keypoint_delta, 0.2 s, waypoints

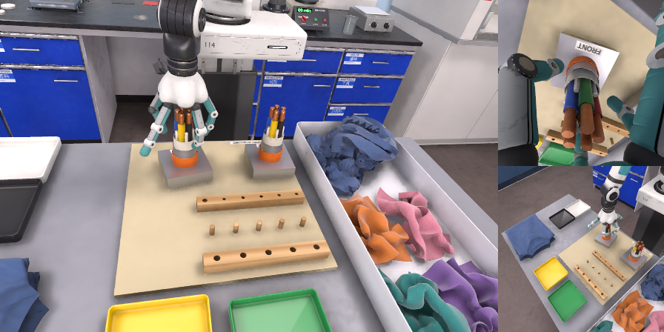R -104 420 613, -1 100 0, 97 1 -23, 80, tips 0 -48 147, 113 -36 129, 28 39 146, -28 39 147, -113 -37 129. Camera 548, 7 63 77, 99 -11 0

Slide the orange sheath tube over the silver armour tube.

R501479500495501501504501499t500500500i500500500m500500500r500500500l501500500
